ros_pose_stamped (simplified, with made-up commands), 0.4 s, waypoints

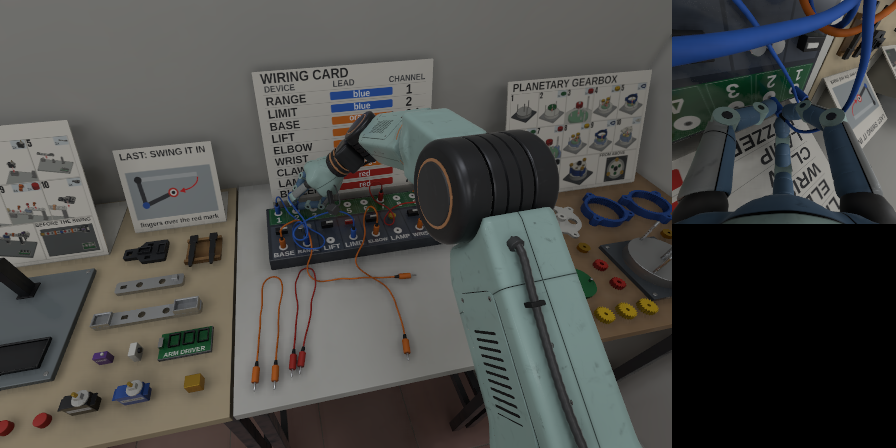R 661 177 74, 24 61 -75, 31 69 66, 8, tips 0 -18 147, 8 2 142, -9 3 143. Base. Camera 63 195 598, 68 -13 -72, -19 -98 0
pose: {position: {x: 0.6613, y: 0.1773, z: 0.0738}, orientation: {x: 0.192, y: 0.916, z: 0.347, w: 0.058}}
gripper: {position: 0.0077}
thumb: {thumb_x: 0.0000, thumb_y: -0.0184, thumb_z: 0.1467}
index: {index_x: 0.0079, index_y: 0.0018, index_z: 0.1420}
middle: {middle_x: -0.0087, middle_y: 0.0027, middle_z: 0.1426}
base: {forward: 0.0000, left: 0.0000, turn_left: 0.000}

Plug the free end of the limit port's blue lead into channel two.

pose: {position: {x: 0.6628, y: 0.1800, z: 0.0687}, orientation: {x: 0.192, y: 0.916, z: 0.348, w: 0.058}}
gripper: {position: 0.0000}
thumb: {thumb_x: 0.0000, thumb_y: -0.0094, thumb_z: 0.1429}
index: {index_x: -0.0082, index_y: -0.0035, index_z: 0.1311}
middle: {middle_x: 0.0077, middle_y: -0.0031, middle_z: 0.1323}
